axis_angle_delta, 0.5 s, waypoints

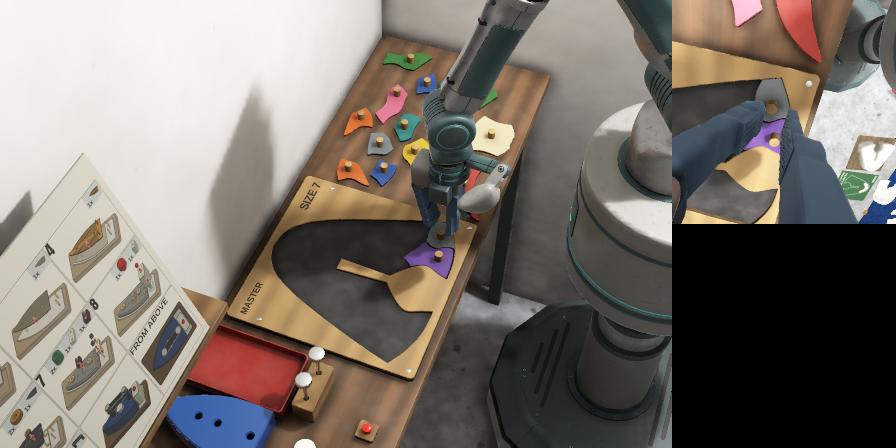R 351 207 60, -5 0 -100, -100 7 5, 22. Camera 76 1197 1336, 28 -56 -78, -92 -39 -5

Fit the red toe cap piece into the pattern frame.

position: 0.6 -9.2 0.0; rotation: 0.00 -0.01 -1.00 33.8
